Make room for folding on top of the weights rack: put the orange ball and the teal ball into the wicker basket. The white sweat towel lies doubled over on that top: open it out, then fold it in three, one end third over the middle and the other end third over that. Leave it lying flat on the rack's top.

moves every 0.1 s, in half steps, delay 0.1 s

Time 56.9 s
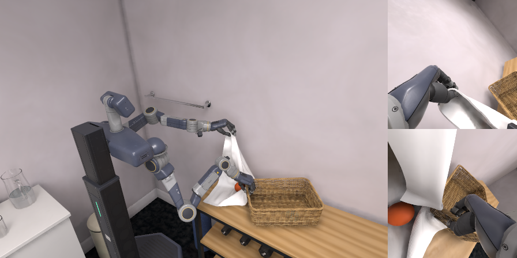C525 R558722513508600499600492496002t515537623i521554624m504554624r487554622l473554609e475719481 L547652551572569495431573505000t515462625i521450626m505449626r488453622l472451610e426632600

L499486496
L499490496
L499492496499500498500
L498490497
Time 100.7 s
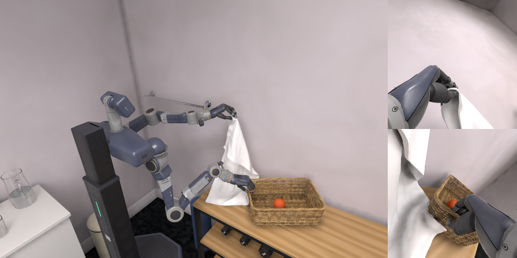C525 R559722514534594498594466495002t516541622i520558624m504558624r487559622l472560610e457727490 L550625558588548500452588500000t514461625i521449626m503449626r488453622l472451610e427636602

Ri500483493 L486434463500508476500
L485436466500506476500e509510486
L490454480498504484500
L494472492500502493500
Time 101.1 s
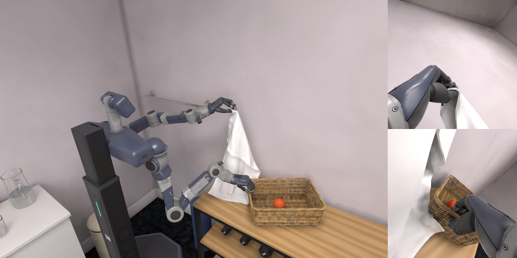C525 R559722513534594498594466495002t516541622i522558625m504558624r487559622l472560610e458727490 L549612551594534495466594502000t514461625i521449626m503449626r488453622l472451610e428637599

L496480498499500496500
L494482499499500496500
L496482498499500496500
L496482498501500494500
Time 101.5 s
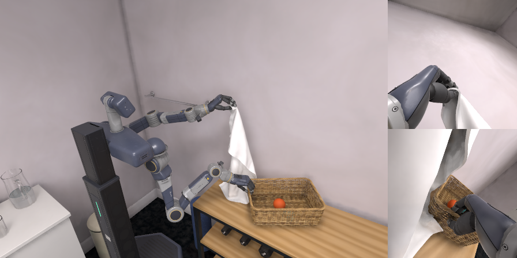C525 R559722513534594498594466495002t516541622i522558625m504558624r487559622l472560610e458727490 L548608551595531495469595501000t514461625i521449626m503449626r488453622l472451610e429637598

L496482498501502494500
L496484498499502496500
L495484496499500496500
L495482496499500496500
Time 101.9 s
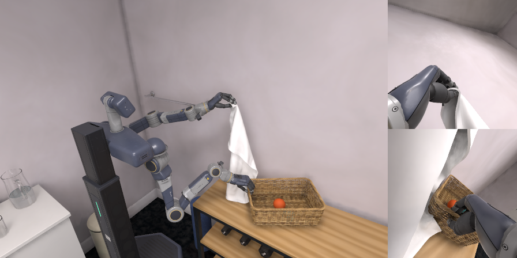C525 R559722513534594498594466495002t516541622i522558625m504558624r487559622l472560610e458727490 L548605550596528494472596502000t514461625i521449626m503449626r488453622l472451610e429637598

L495480496
L496480498499500496500
L496480498
L496482498499500496500
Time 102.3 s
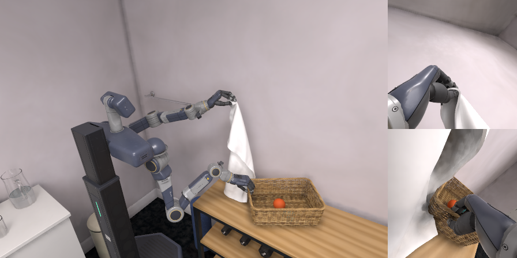C525 R559722513534594498594466495002t516541622i522558625m504558624r487559622l472560610e458727490 L548601550596526494474597501000t514461625i521449626m503449626r488453622l472451610e429637596

L495482496501502494500
Rm500493496l502498499 L496484498
L496482498499500496500
L495480496499500496500
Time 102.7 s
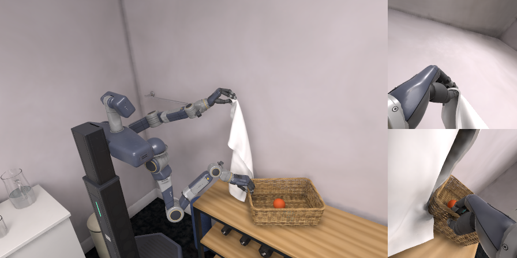C525 R559722513534594498594466495002t516541622i522558625m504558623r487559622l473560609e458727490 L548598550597523493477597502000t514461625i521449626m503449626r488453622l472451610e430637595

Rl500499500 L495484496499500496500
L494484499
L496490501
L494492499
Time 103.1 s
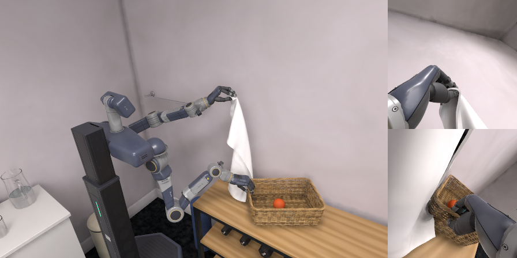C525 R559722513534594498594466495002t516541622i522558625m504558623r487559622l473561610e458727490 L548595549597522493479598501000t514461625i521449626m503449626r488453622l472451610e430636594

L496494498
L496496498500500497500e500496500
hold
hold
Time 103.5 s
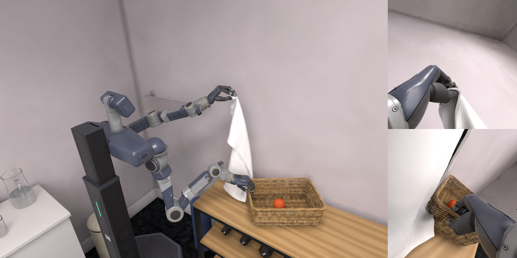C525 R559722513534594498594466495002t516541622i522558625m504558623r487559622l473561610e457726491 L548594549598521493480598502000t514461625i521449626m503449626r488453622l472451610e430635594

hold
hold
hold
hold
